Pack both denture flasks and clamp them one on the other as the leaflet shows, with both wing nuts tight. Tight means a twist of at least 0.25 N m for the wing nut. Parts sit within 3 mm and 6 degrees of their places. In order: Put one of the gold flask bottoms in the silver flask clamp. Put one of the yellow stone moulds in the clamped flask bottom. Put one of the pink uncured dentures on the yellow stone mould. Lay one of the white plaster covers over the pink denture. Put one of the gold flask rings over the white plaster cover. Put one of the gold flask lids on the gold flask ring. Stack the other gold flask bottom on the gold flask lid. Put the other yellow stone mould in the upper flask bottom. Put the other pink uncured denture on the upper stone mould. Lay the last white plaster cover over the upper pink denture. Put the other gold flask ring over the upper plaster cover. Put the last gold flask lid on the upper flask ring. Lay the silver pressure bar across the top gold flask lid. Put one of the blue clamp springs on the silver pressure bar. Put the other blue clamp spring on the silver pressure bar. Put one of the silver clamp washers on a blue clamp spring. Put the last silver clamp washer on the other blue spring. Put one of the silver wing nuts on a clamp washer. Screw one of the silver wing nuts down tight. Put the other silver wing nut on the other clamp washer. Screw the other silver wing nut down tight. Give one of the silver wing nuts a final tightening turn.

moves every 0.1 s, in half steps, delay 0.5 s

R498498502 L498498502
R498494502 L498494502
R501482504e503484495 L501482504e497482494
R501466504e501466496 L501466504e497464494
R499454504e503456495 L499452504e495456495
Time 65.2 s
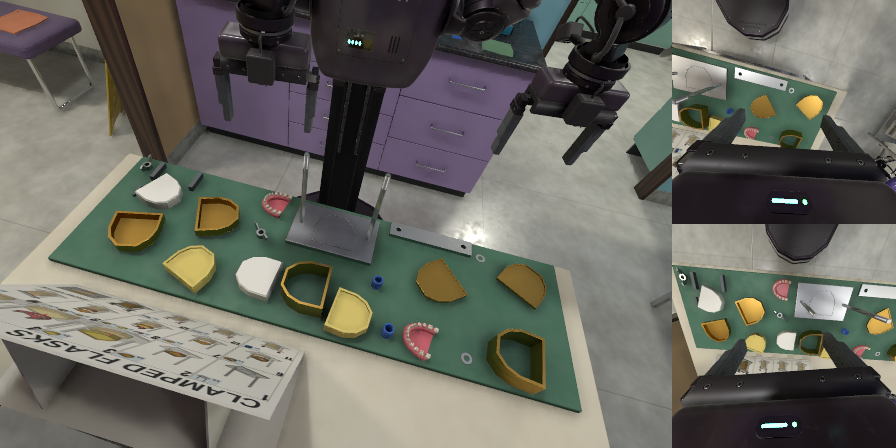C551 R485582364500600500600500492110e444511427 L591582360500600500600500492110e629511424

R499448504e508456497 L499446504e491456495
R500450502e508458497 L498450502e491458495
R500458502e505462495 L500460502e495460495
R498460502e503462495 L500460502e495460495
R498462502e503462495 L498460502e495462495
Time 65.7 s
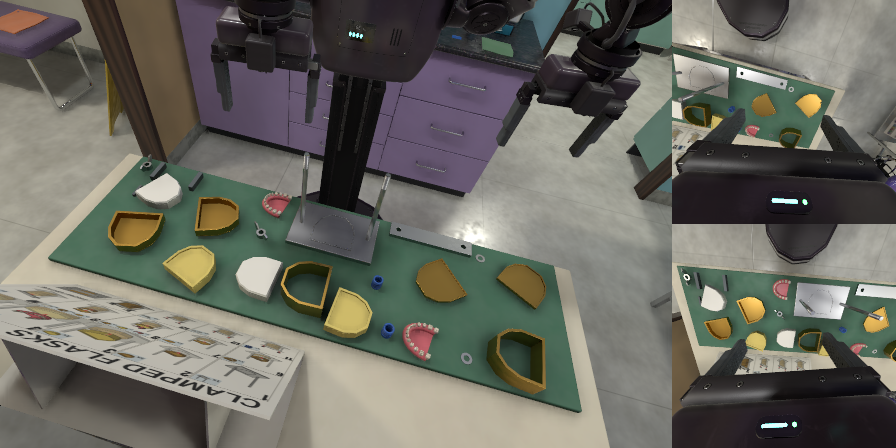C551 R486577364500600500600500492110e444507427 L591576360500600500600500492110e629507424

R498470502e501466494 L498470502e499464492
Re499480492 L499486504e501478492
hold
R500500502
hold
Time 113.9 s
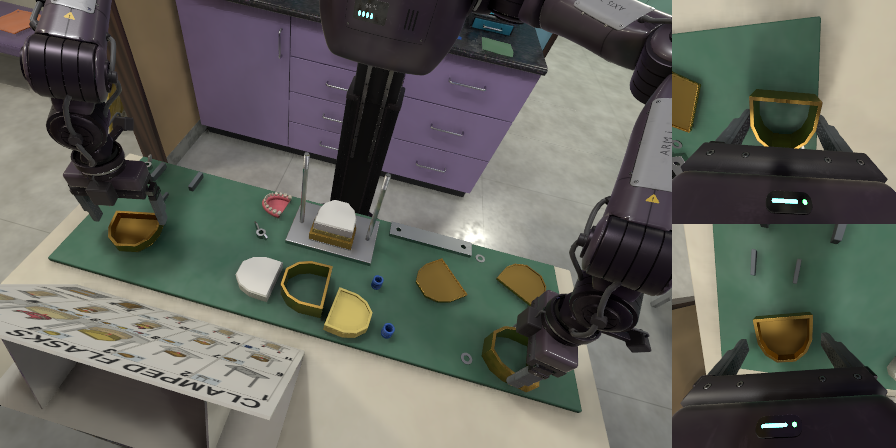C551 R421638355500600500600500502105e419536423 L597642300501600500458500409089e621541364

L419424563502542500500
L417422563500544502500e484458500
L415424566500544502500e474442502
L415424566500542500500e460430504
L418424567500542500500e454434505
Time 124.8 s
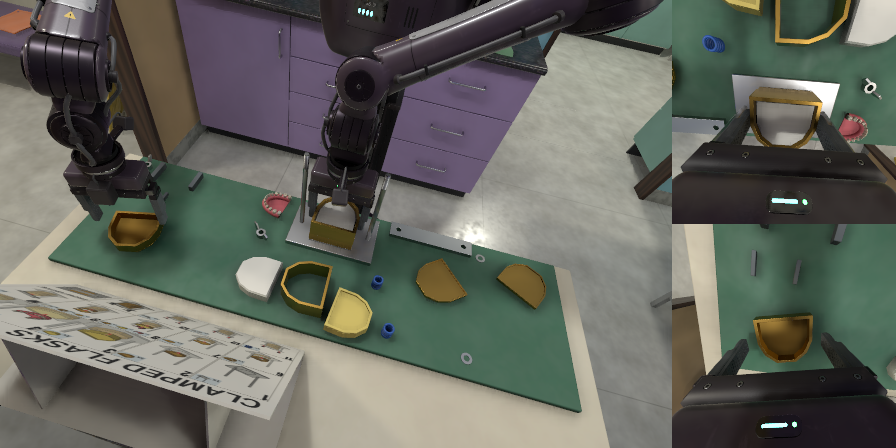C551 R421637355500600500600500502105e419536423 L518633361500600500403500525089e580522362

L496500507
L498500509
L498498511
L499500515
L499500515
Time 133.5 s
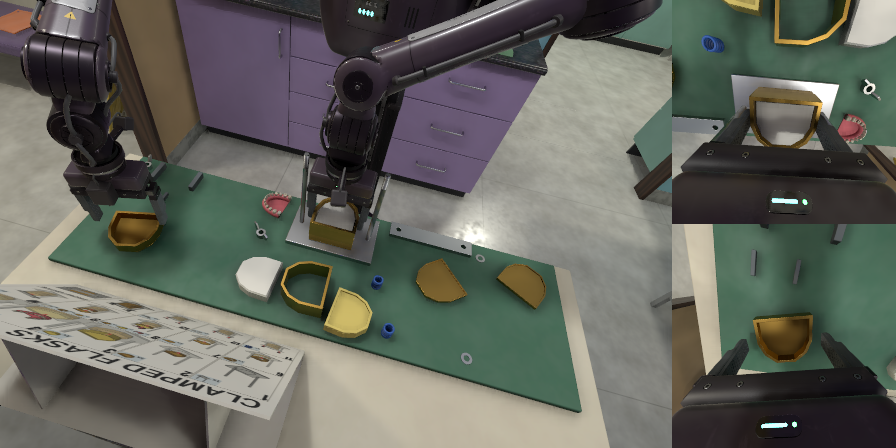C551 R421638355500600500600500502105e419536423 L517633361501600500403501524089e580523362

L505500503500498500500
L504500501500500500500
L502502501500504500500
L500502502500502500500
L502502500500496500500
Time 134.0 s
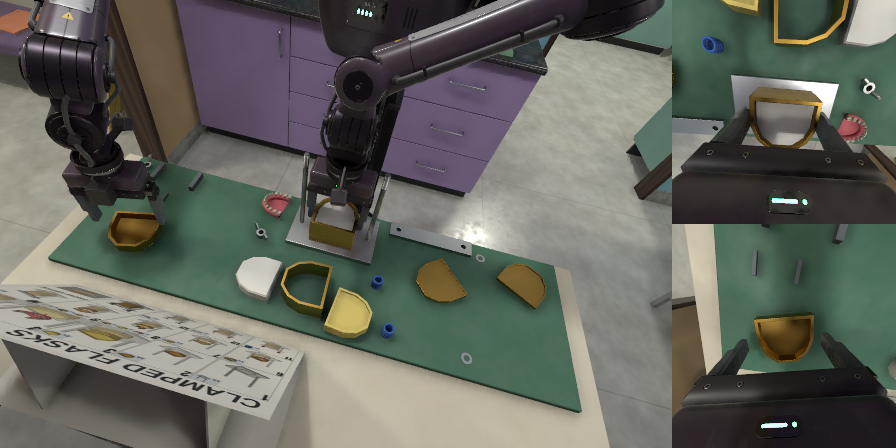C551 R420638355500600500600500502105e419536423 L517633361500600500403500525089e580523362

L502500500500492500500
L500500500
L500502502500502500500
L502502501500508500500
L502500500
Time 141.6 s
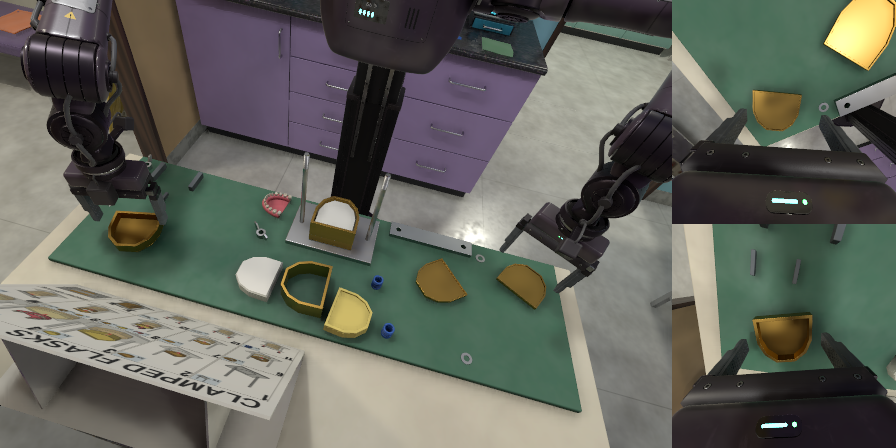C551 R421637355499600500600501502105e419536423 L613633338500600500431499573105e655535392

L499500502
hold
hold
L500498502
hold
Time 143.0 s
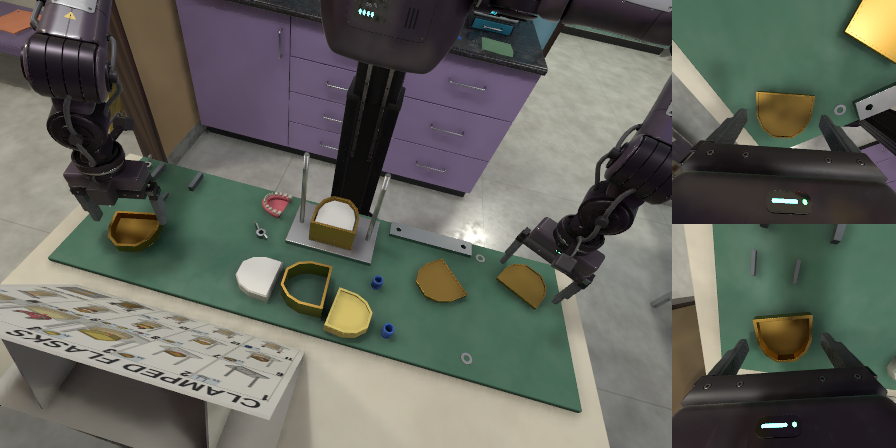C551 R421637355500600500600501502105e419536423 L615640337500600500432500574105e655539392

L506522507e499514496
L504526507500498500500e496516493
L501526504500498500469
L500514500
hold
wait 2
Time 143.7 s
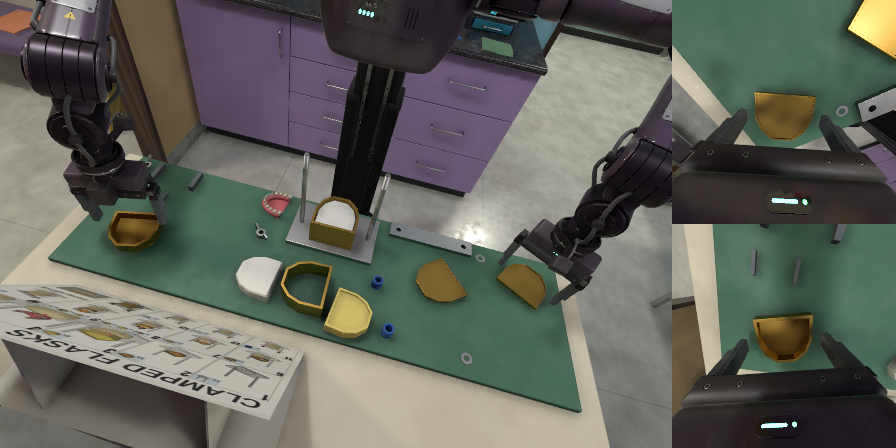C551 R421638355500600500600500502105e419536423 L615642337500600500432500574105e655540391

hold
hold
hold
L500496502
L500484502
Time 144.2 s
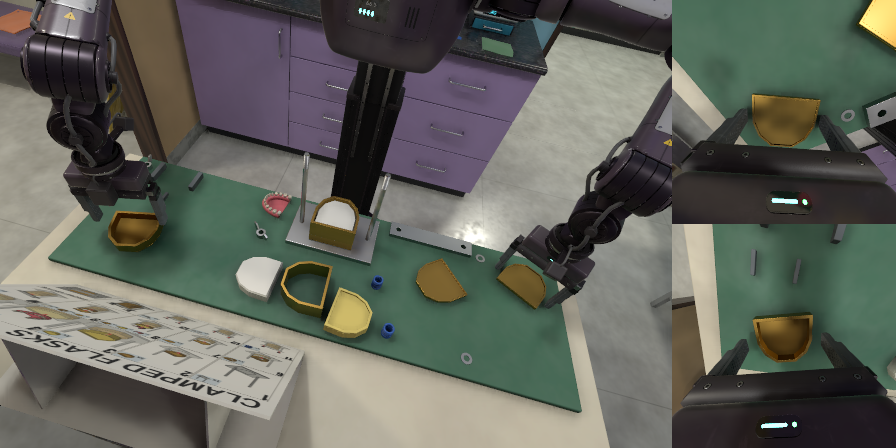C551 R421638355500600500600500502105e419536423 L616646338500600500432500573096e655541391

L495466503
L469444509500496500500
L442426514500490500500
L416418518500486500500
L402418522500484500500
L397420525500482500500e458456455
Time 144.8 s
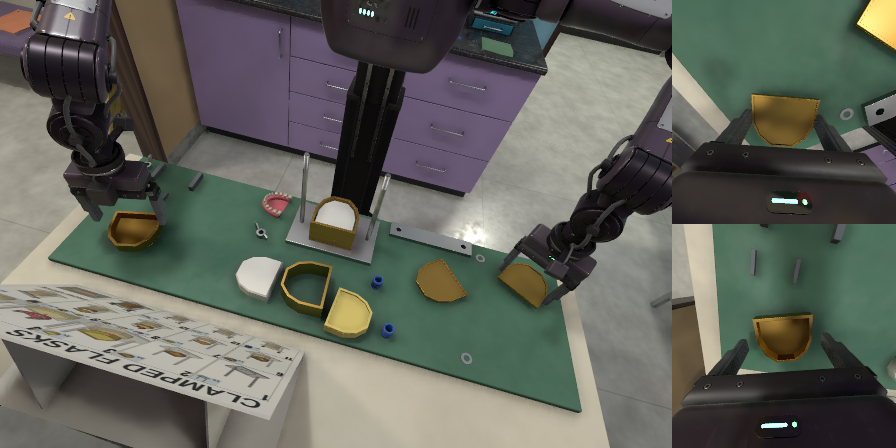C551 R421638355499600500600501502105e419536423 L616644338500600500432500573089e655541391

L397420525500482500500e447436451
L399418525500482500500e435422454
L399418527500482500500e427414460
L399418526500482500500e422418467
L399416525500482500500e418420477
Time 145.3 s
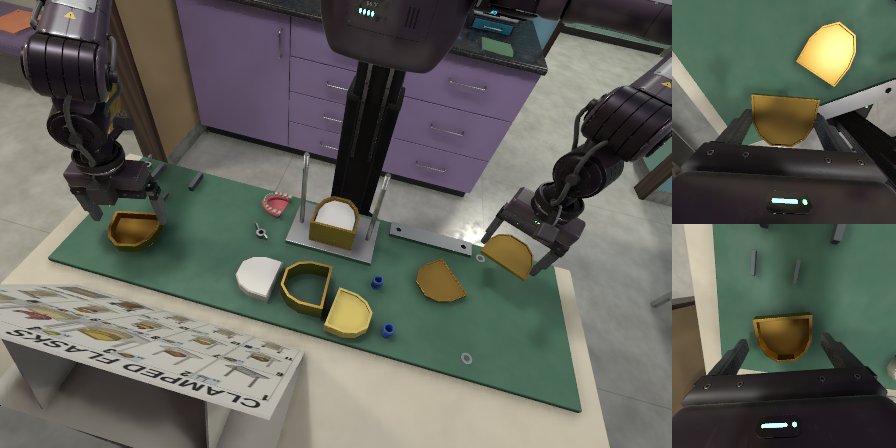C551 R421637355499600500600501502105e419535423 L596625342499600500424500564089e652537388

L398418523500484500500e414422484
L396422521500484502500e410426493
L393430524500482502500e404436496
L388442529500482500500e397446498
L382462531500482500500e391466493
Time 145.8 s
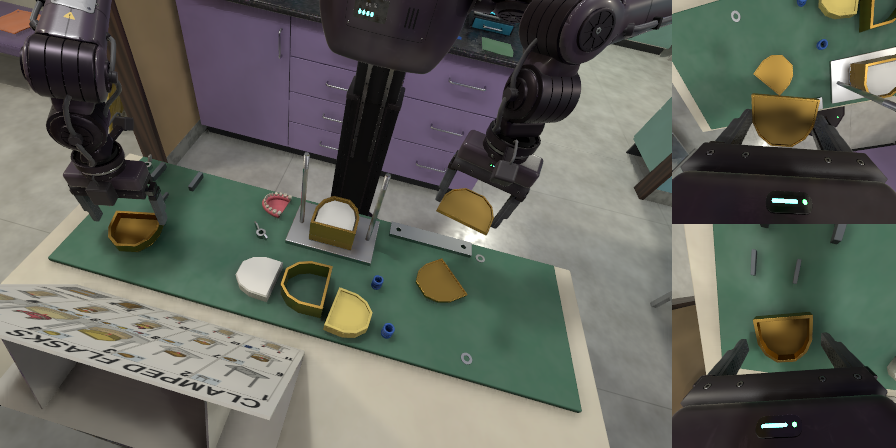C551 R421637355500600500600500502105e419536423 L568603349500600500413500550089e636516378

L382486531500482502500e392490487
L399530526500486502500
L427572520499490502500
L465602510
L495616503
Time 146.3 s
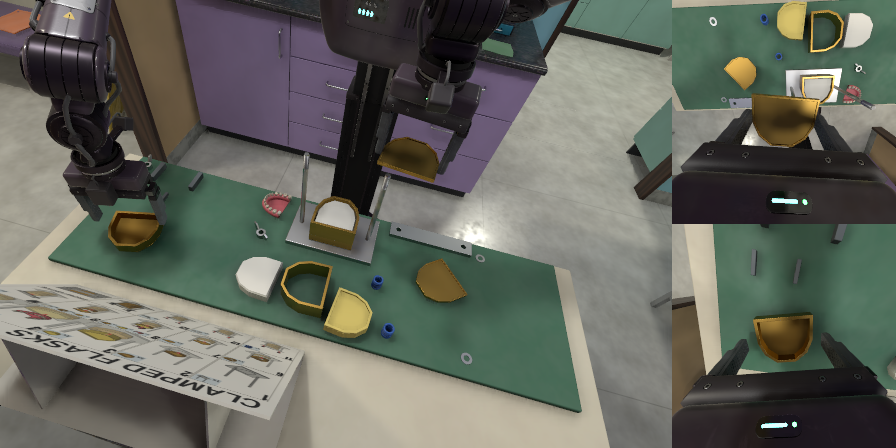C551 R421638355500600500600500502105e419536423 L537585355501600500406501534089e611497376

L506614501500500500500
L508600500
L506570501
L505542503
L504524501
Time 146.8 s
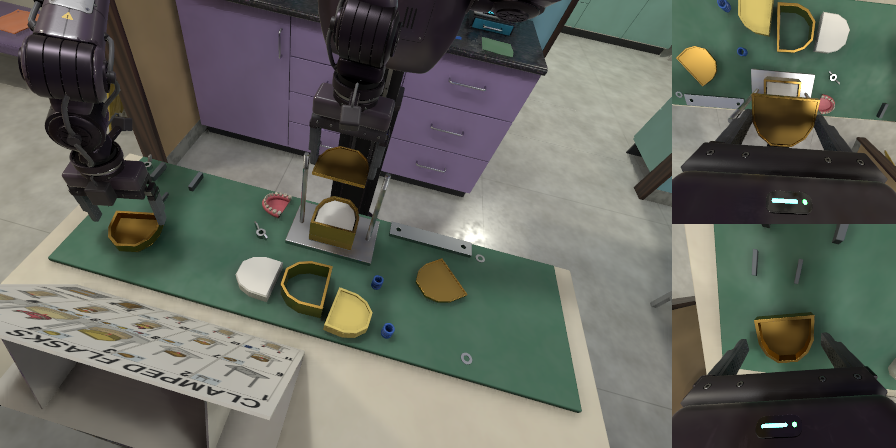C551 R420638355500600500600500502105e419536423 L516602361500600500403500525089e587503370

L506514501
L504508501
L504506501
hold
L502498501
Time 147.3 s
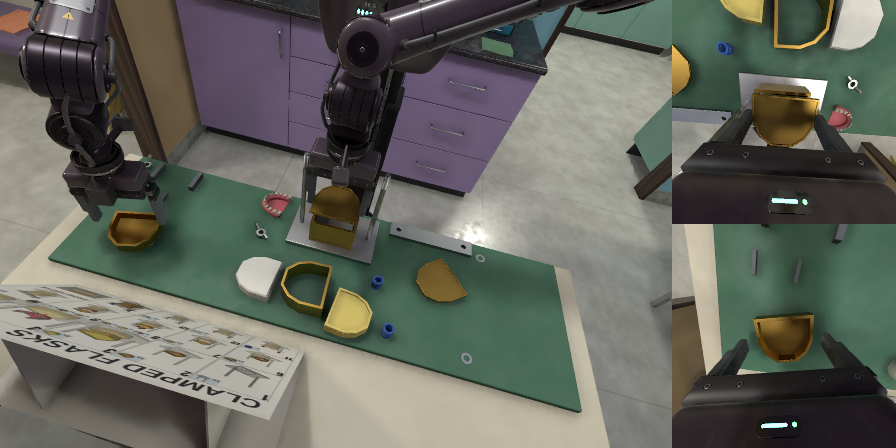C551 R421638355500600500600500502105e419536423 L517623361500600500403500525089e582516364

hold
hold
hold
hold
L504496501
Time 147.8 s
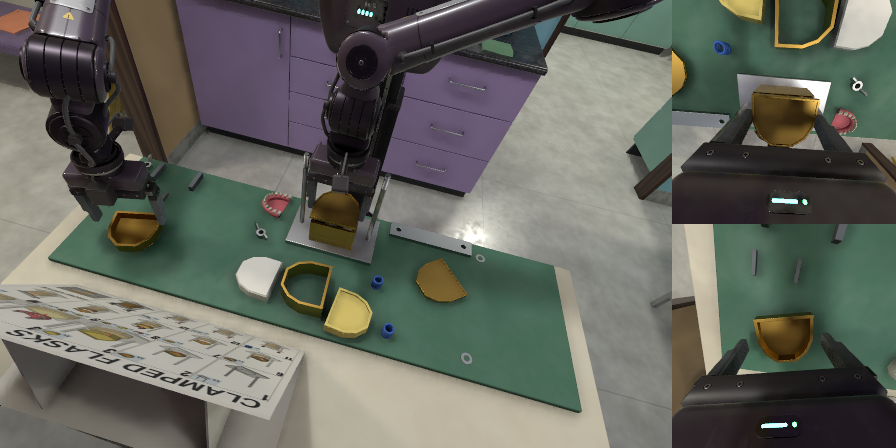C551 R421638355500600500600500502105e419536423 L517626360500600500403500525089e582518363

hold
L505496503
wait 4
L505500503500498500500
L505502503
L503502503500498502500
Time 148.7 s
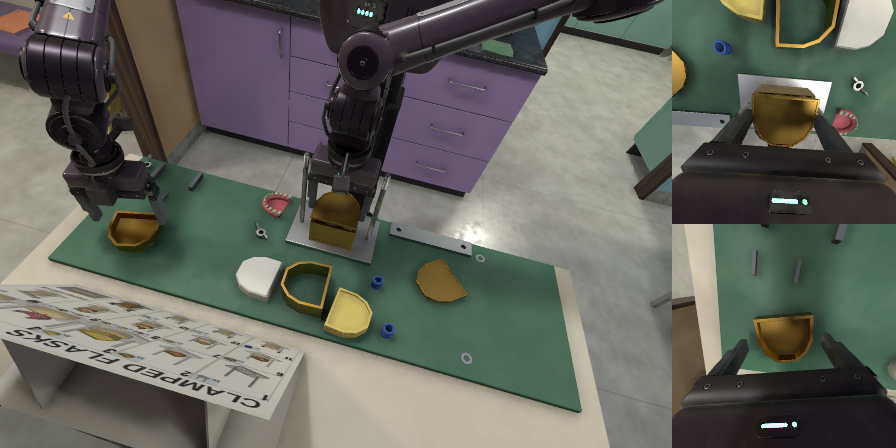C551 R421638355500600500600500502105e419536423 L517626360500600500403500525089e582518363

L502504501
L503504503500500500500
L503504503
L502504501
L502502501
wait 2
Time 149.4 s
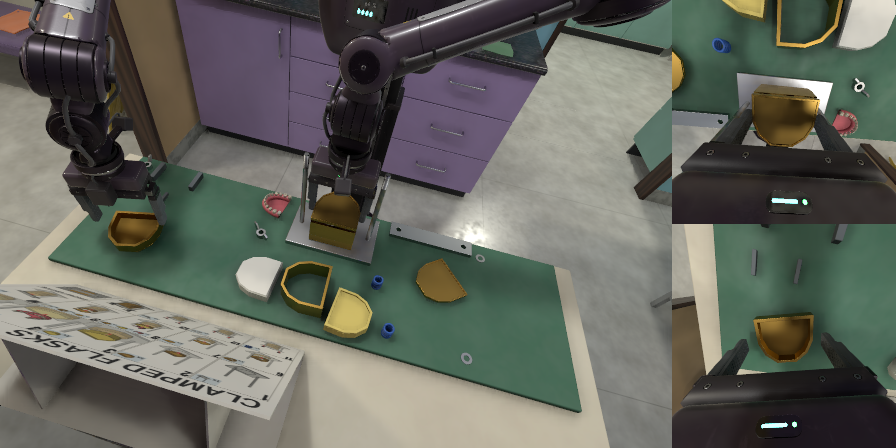C551 R421638355500600500600500502105e419536423 L518628360500600500403500523089e583519363

R502504501 L502502501500500500514
R502512501 L502502501500500500507
R504522501
R504528501
R502524501
R502516501500502500469
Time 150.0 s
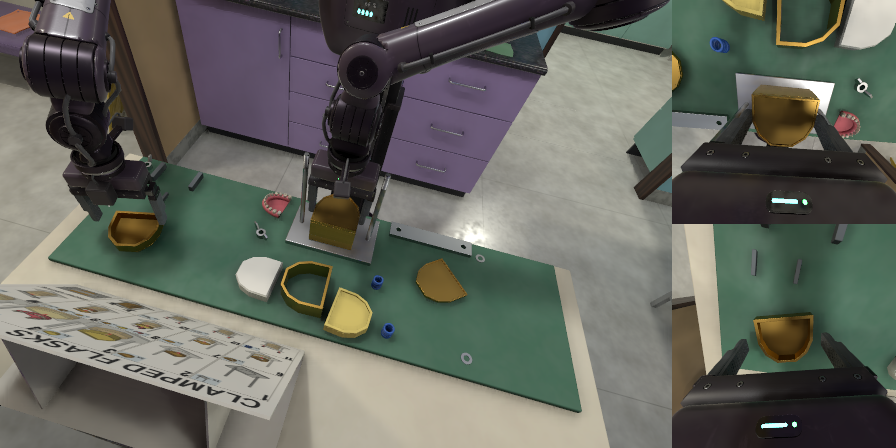C551 R421638355500600500600500502105e419536423 L518629361500600500403500523089e582520363

hold
R503500503
hold
hold
hold
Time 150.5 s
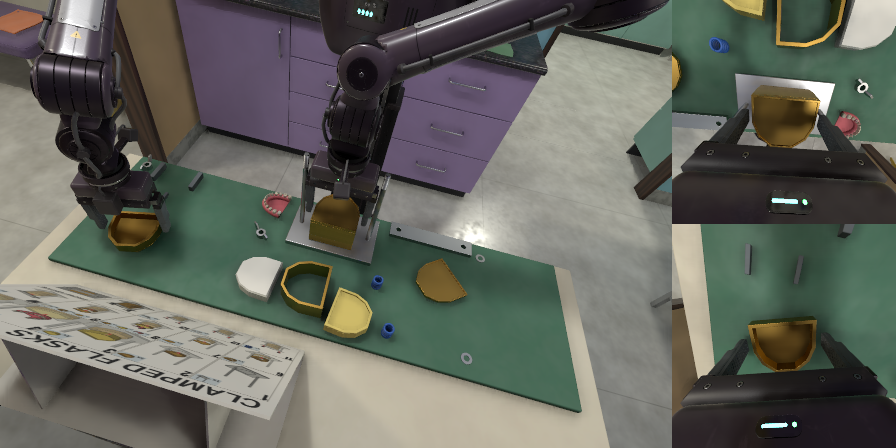C551 R421644355500600500600500502105e420539421 L517630360500600500403500523096e582521362

L502496501
L502484501
L502466501
L502436501
L502406501
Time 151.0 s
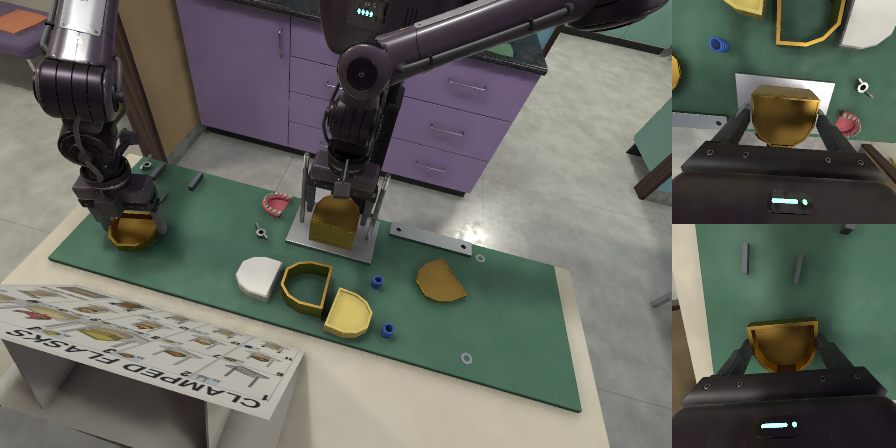C551 R421645355500600500600500501089e420539421 L518629361500600500403500523096e582521362

L502386501
L504378501e520436530
L513376495500508500500e523436536
R502494501 L525386486500520500503e529444536
R502482501 L546430468500538500500
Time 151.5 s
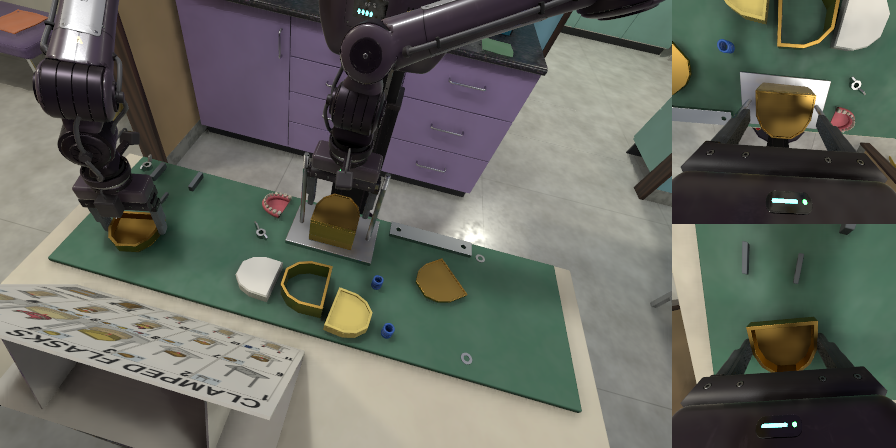C551 R421645355500600500600500502089e420539421 L517622360500600500403500523096e584516364

R508464500500496500500 L566478451500552500500
R529446499498478500500 L573512445502558500500
R550434504498458500500 L572528448500560498496
R569430506500440500500e508456498 L567540453500562500500
R582430509500426500500e514454490 L565546455500562500500
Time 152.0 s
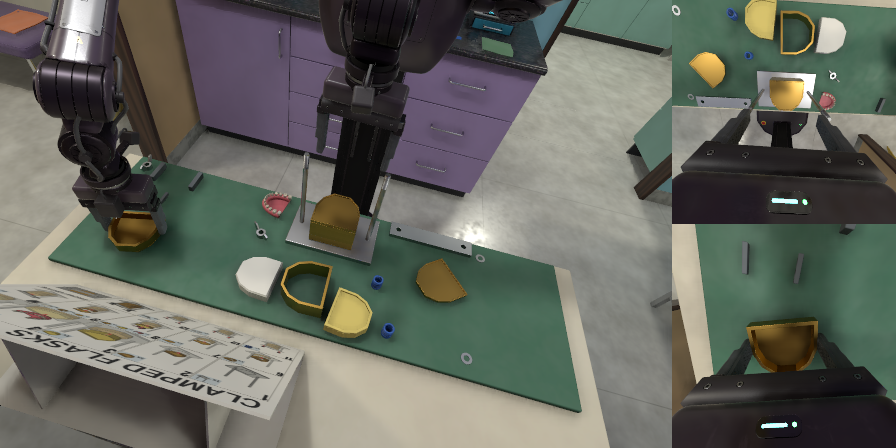C551 R421645355500600500600500502089e420539421 L520589359499600499405500530096e593499372

R588432507500422500500e518458488 L565548453498560500505e525528486
R588432507500422500500e521460485 L563550454498560500500e529546476
R592432506500420500500e524460482 L562552452500562500500e529550476
R593432508500420500500e528458479 L562552452500562500500e527554477
R591430509500422500500e534456477 L563550456498560500500e526552481
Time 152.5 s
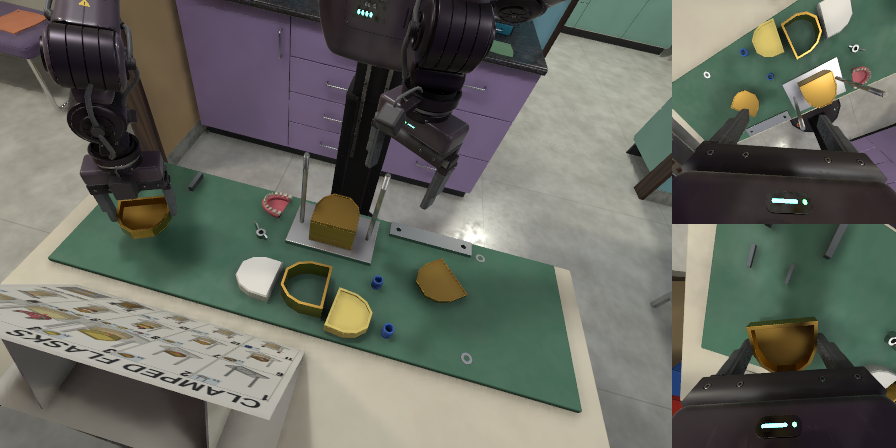C551 R431632355500600500595500531089e419532423 L538592344500600501435499576099e604498374

R591430509500422500500e538456476 L562550458498560500500e523548484
R590430507500422500500e541456476 L556552460498556500500e513544487
R588432507500422500500e546456477 L547552466500546500500e507544486
R589434509500422500500e548458478 L530544480500530500500e501538487
R589438509500422498500e558448484 L511532493e498530490
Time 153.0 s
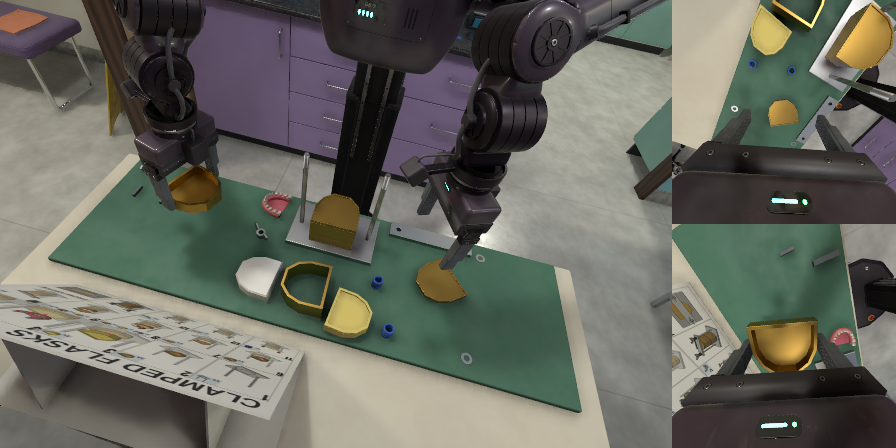C551 R455614357500600499546501589089e424520421 L554606330500600501488499599094e613509369

R591446509500422498500e568442485 L502516501498504500500e496520493
R593454510500422500500e569452481
R599470509500422500500e572468474
R601492508500424498500e570488467
R590534507500432498500e559514455
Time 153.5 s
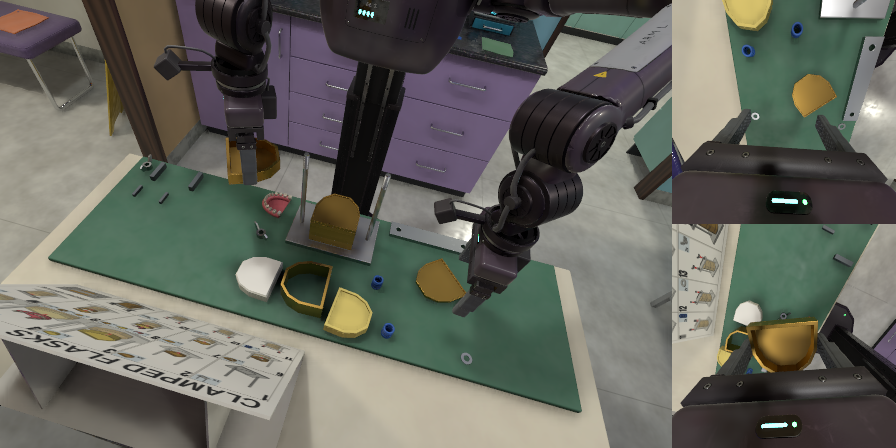C551 R480596359500600500471500596089e435507416 L568621320500600501534499594094e619521366

R573572505500444498500 L498498500
R542608504500468500500
R513628503500488500500
R499608502
R495574503e508542475
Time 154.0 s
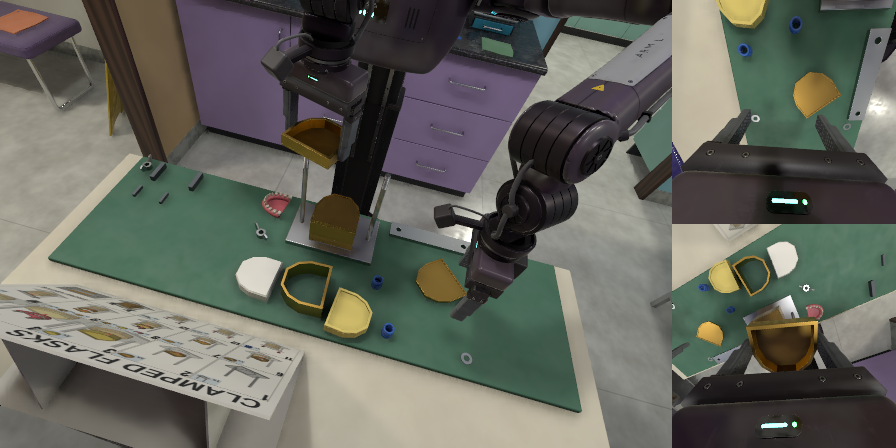C551 R507587361500600500413500549089e454496410 L569623320499600500535500594094e620523366

R497542505e507524486
R497522505e506516490
R497510503e503508495
R497504503
R499500502
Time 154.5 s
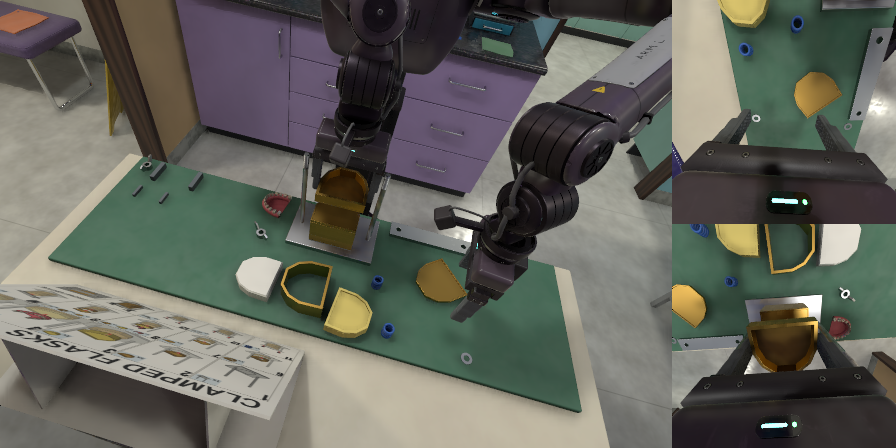C551 R518615361500600501403500522089e463509397 L568623319499600500535500594094e619523366

R499498502
hold
hold
hold
hold
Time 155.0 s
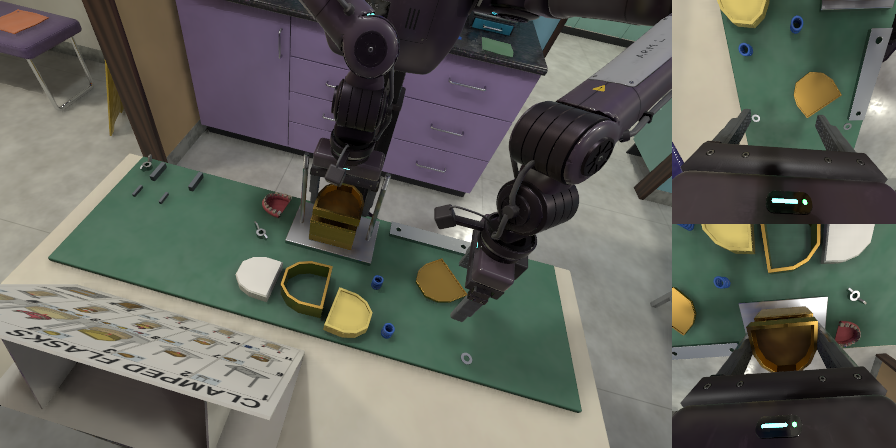C551 R518623361500600500403500523089e464513395 L569623319499600500535500594094e620523366

R497496503 L497498503
L495498503
R497496505 L495498505
R497496505
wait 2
R499498502
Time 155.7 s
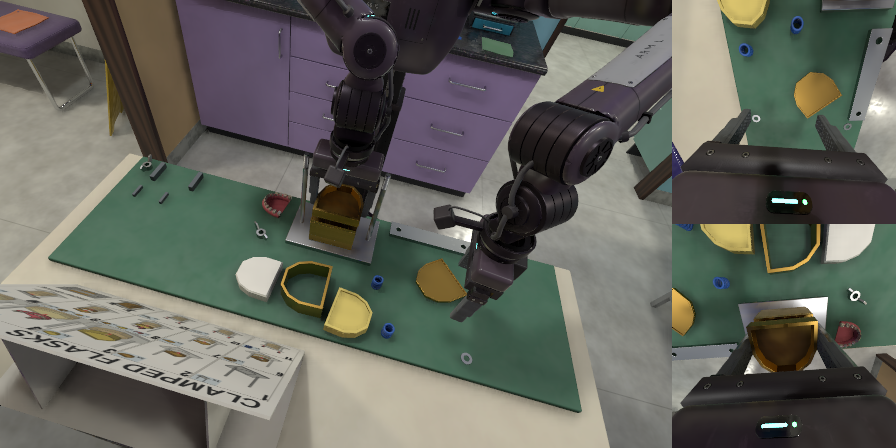C551 R518623361500600500403500523089e464513395 L568623319499600500535500594094e619523366

R499502502
R499504502500498500500
R499504502
R499504502
R499506502
R499504502
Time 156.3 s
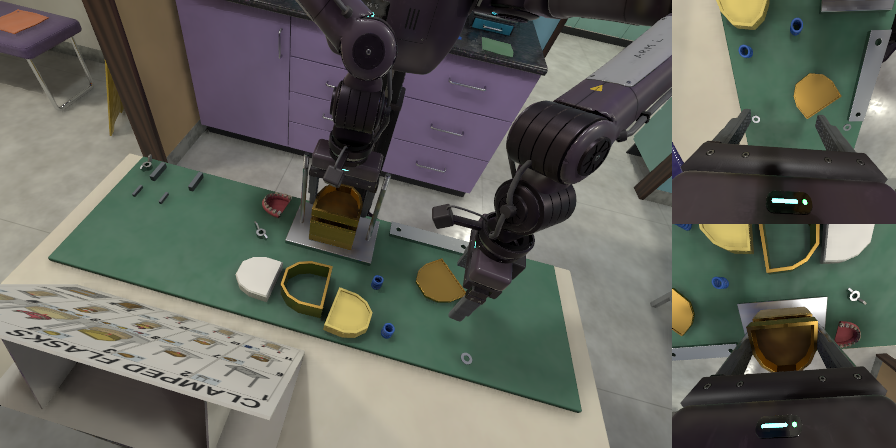C551 R517623361500600500403500523089e463513395 L568623320499600500535500594094e619523366

R499496502
hold
hold
hold
hold
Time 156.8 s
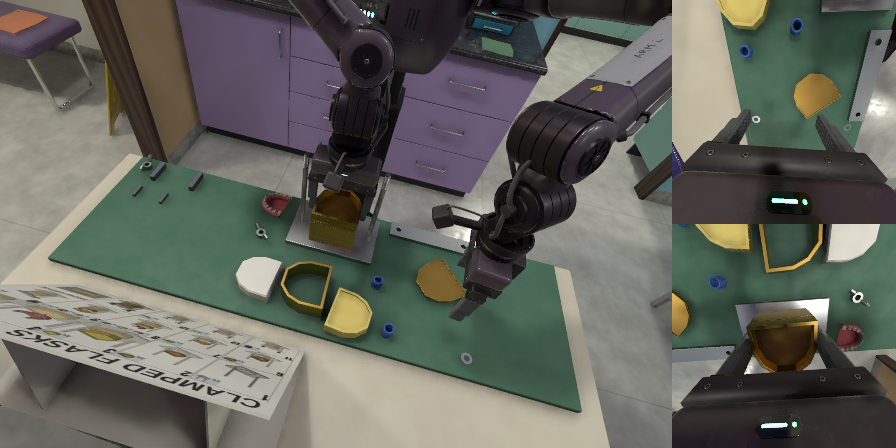C551 R517626361500600500403500522089e464515394 L568623320499600500535500594094e619523366

R499496504500500500514
R499498504500500500507
hold
R499498502
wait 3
R499490502 L492500502
R499476502 L480500501
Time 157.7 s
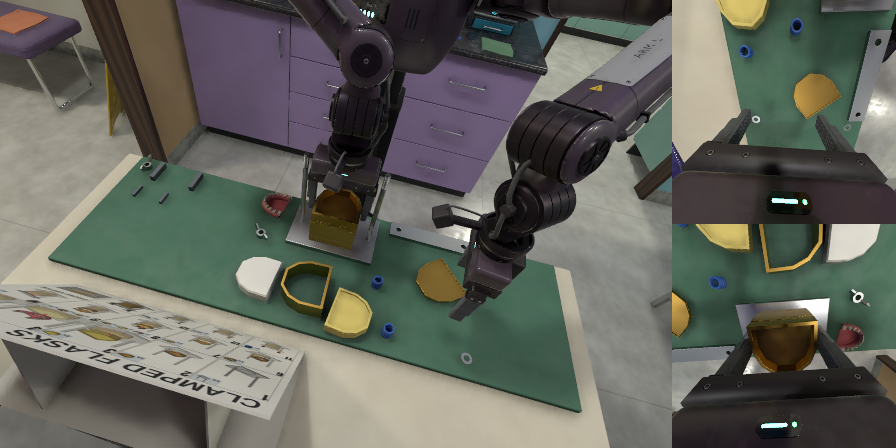C551 R517626361500600500403500522099e464515394 L568623320499600500535500594094e619523366

R499448502 L459504500
R497418505 L434508500
R497394505 L413512498
R499380502e497440538 L398514496
R488378503500508500500e494442543 L391514493
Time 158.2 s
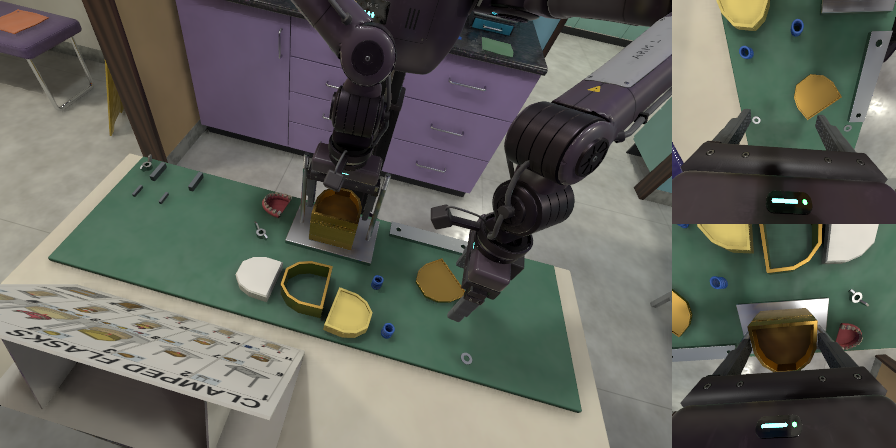C551 R518624361500600501403500522096e464515394 L567623319499600500535500594094e619523366

R472386505500520500478e482452545 L389514492
R450424508502536500500 L400518494
R431474511502550500500 L419524495
R425514512500558500500 L448526496
R429532511500560502500 L477524499
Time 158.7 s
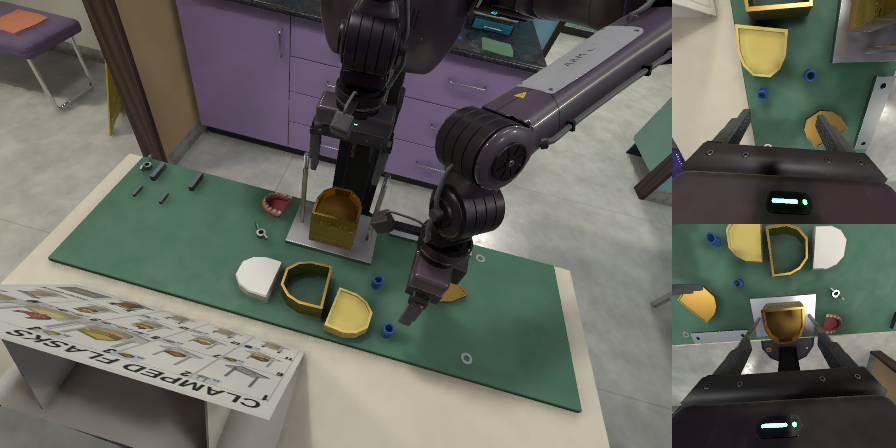C551 R517598361500600500403500523096e461502402 L545627318500600501535500594094e602526361

R434538510500560502500 L496520501
R438542509500560500500e455530511 L503514503
R436546509500560500500 L505508503
R438548509500560500500
R438550509500560502500
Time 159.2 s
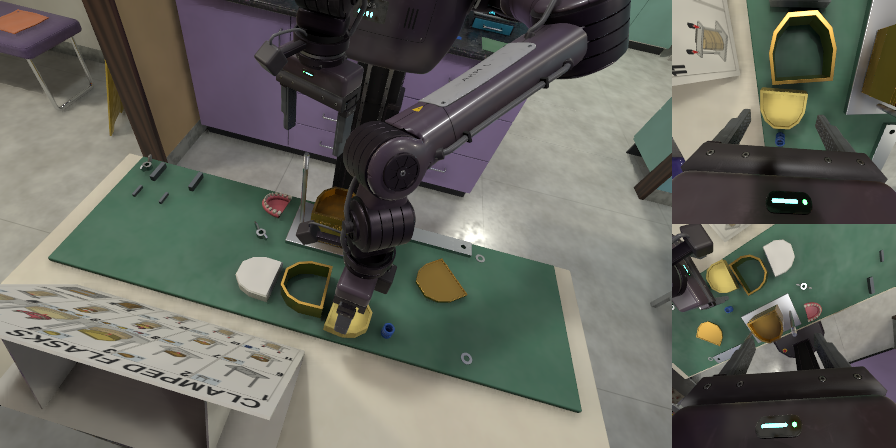C551 R501587363501600500421501562078e449498412 L523633316500600501535499594094e578534360

R438552509500558502500
R438550509500558500500e465534517
R436548509498560500500e468532520
R442548508499556502500
R449550508500550500500
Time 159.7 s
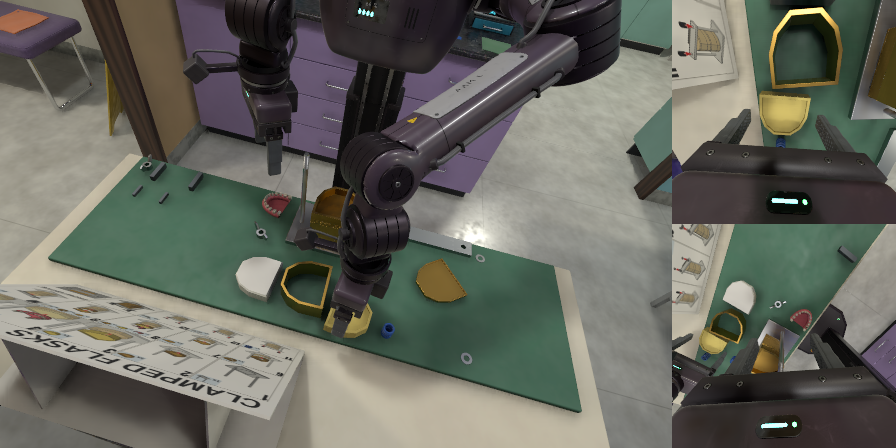C551 R483600365501600500469500595074e435507416 L523636316500600500535500594094e577536360

R464546505500536500500 L502500501
R482538502500518500500
R496524501
hold
hold
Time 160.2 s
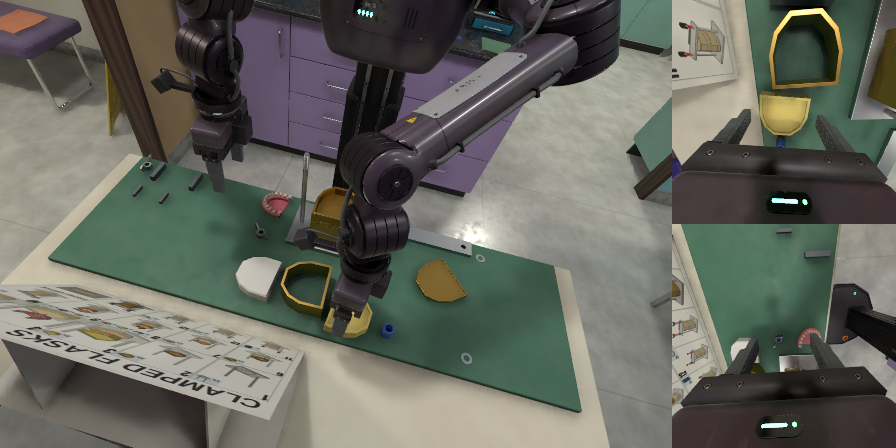C551 R466615366500600500524500597074e425517422 L523636316500600500535500594094e577536360

hold
R503498503
hold
hold
R506498501 L507500502
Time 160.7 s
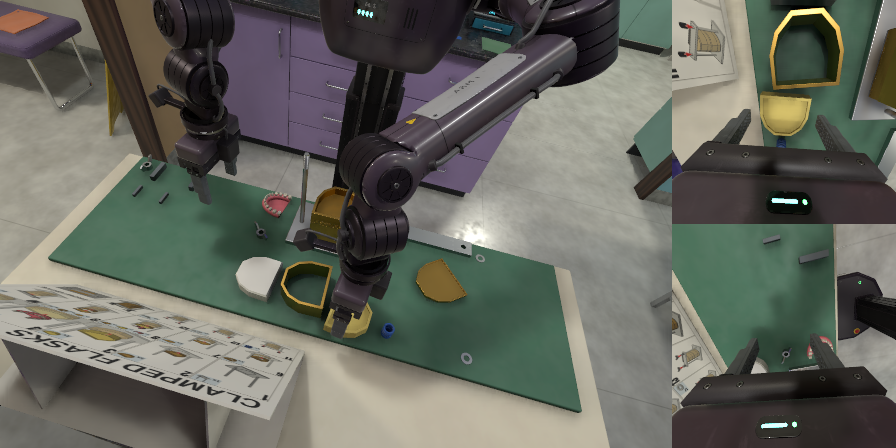C551 R461622367501600500536500593074e422522422 L523636316500600500535500594094e577536360

hold
hold
hold
hold
L503510503
L503522503500498500500
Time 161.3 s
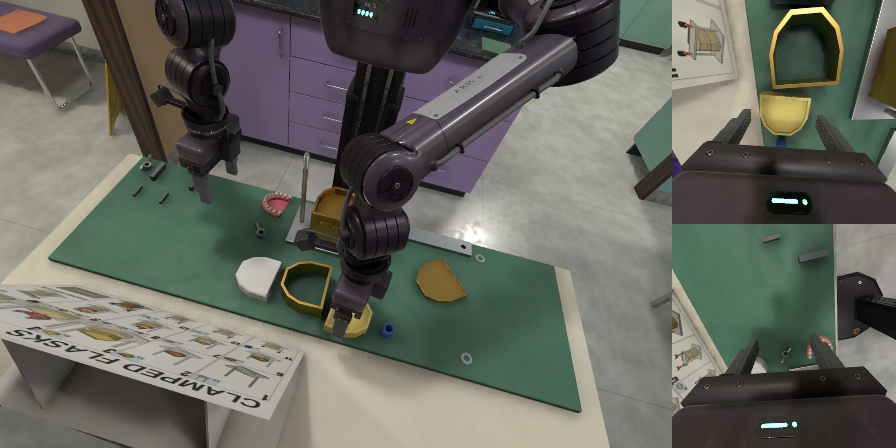C551 R462622367501600500536500593074e423522422 L523637316500600500535500594094e577536360

L503526503
L504524501498500500469
L505514503
hold
hold
hold
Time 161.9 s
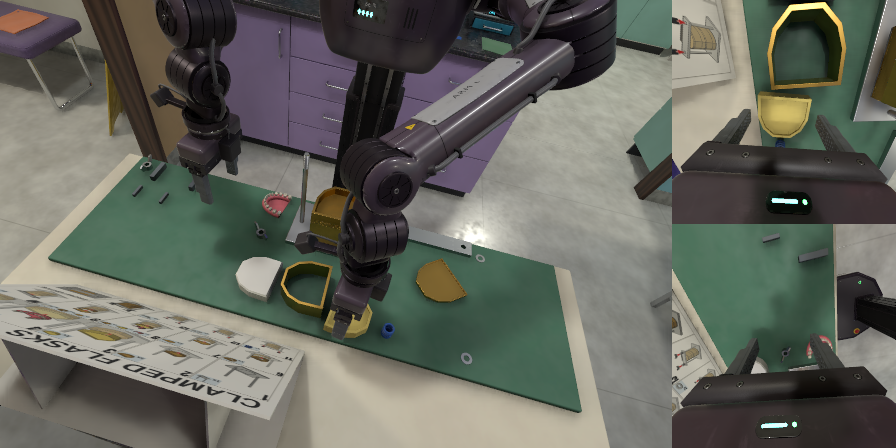C551 R462622367501600500536500593074e423522422 L523639316500600501535500594094e577538360

hold
L502496501
L502484501
L501464504500498500500
L501434512500488500500
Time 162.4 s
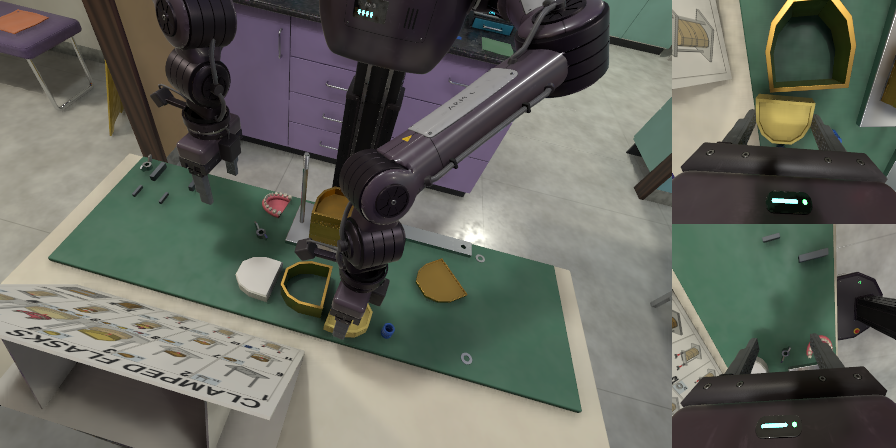C551 R462622367501600500536500593074e423522422 L523643316500600500535500594078e577540360

L501412522500476500500
R505498503 L499412537500460500500
L497424548502446500500
L496434552502440500500e516462506
L496438552500438500500e511452510
L494438553500440500500e508446515
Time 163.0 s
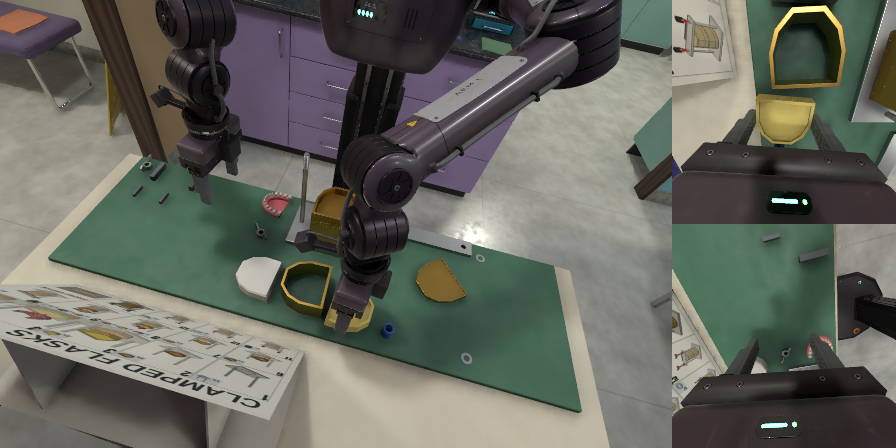C551 R462622366501600500536500593074e423522422 L523635317500600500531500595078e579535360

L495436555500440500500e506448517
L497436554500438500500e505448519
L497438554500438500500e503448522
L495440555502440500500e500450525
L493444555502440500500e500456525
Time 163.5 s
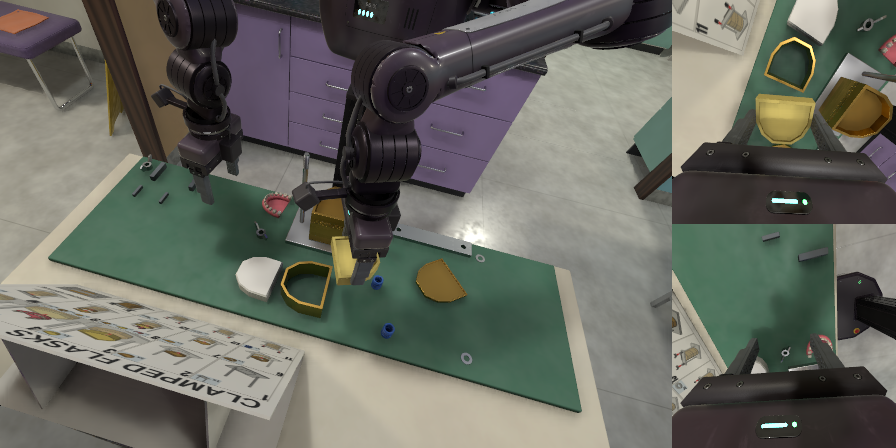C551 R462622366501600500536500593074e423522422 L522615329500600500482500598078e586523361

L493452557500440500500e499460523
L494466561500440500500e501466520
L495508563500446500500e496490507
L495552557500454500500e489520488
L498582533500474500500e484542475
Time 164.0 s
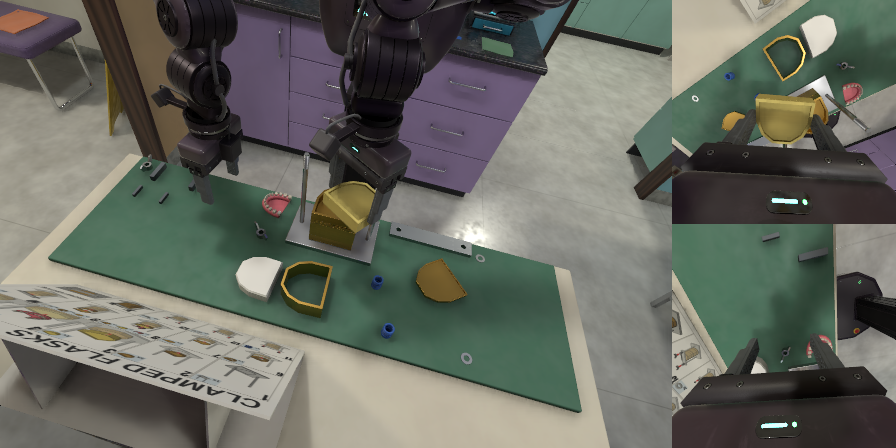C551 R462622367501600500536500593074e423522422 L520598343500600500430500572078e589508367

L500590510500492502500e484556469
L502572501e490550476
L505544503
L503524505500500500500
L503514503
